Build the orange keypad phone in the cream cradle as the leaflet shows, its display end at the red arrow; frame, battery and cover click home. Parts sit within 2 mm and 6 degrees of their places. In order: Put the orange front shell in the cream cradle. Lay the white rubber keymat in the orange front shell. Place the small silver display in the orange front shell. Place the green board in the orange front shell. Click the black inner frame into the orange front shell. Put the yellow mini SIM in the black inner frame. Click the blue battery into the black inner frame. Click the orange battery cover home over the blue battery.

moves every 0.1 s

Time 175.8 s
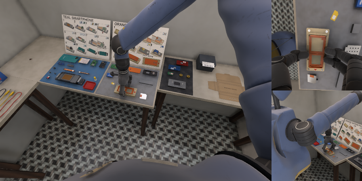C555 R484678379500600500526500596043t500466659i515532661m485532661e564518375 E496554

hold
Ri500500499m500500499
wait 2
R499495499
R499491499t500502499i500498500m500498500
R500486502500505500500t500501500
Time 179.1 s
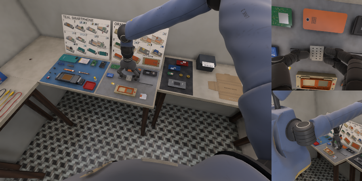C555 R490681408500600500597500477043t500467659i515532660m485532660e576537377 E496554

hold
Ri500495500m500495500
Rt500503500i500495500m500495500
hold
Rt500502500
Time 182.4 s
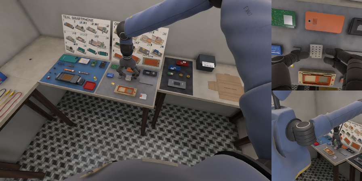C555 R489678409500600500597500477042t500467659i515531661m485531661e576535377 E496554

R498508499
R499506499
R500504499
hold
hold
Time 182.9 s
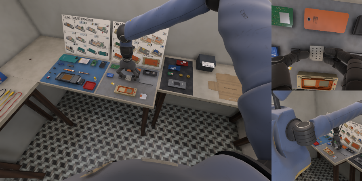C555 R489681408500600500597500477042t500467659i515531661m485531661e575538377 E496554

Rt500506499i500495499m500495499
Rt500507499
Ri500495500m500495500
Rt500503500i500495500m500495500
hold
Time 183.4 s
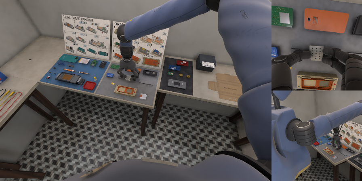C555 R489681408500600500597500477028t500474658i515525660m485525660e575538377 E496554

Rt500497500i500499500m500499500
Rt500500499i500498499m500498499
Rt500501500i500499500m500499500
Rt500501500
hold
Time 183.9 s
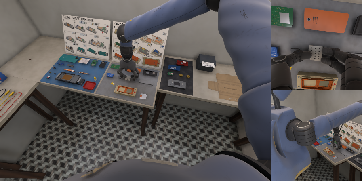C555 R489681408500600500597500477027t500474658i515523660m485523660e575537377 E496554

Rt500501500
Rt500496500i500505500m500505500
Rt500493500i500509500m500509500
hold
hold
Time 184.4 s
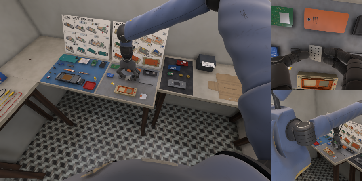C555 R489681408500600500597500477041t500468658i515531660m485531660e575537377 E496554

hold
hold
R499498499
R499495499
R499491499
R499488499
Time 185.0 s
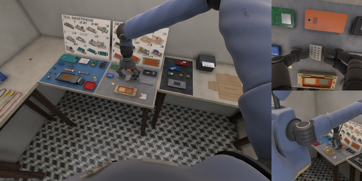C555 R489679408500600500597500477042t500467658i515532660m485532660e576537377 E496554

R499487499
R499488499
R499490499
R499494499
hold
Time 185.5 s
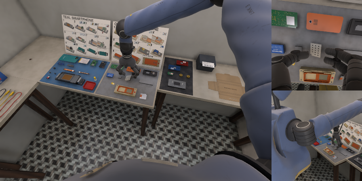C555 R489675409500600500597500477042t500467658i515532660m485532660e576533377 E496554

hold
R499498499501505500500t500497500i500502500m500502500
R499498499501513500500e503503500
R499498499500526500500i500502500m500502500
R499498500500537500500
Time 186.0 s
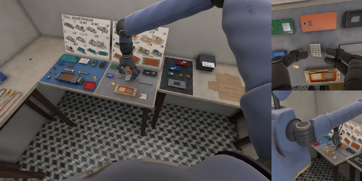C555 R489675409500600500588500452047t500464658i515534660m485534660e577535377 E496554

R498498500500543500500
R498498500500545500500
R498499499500547500500e503518501
R498499499500547500500
R498499499500546500500
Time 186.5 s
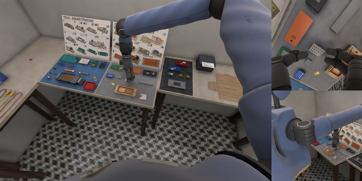C555 R488675409500600500523500403048t500464658i515534660m485534660e581544377 E496554

R499501499500544500500
R498500499500535500500
R499500500500524499500
R499500499500512499500
hold
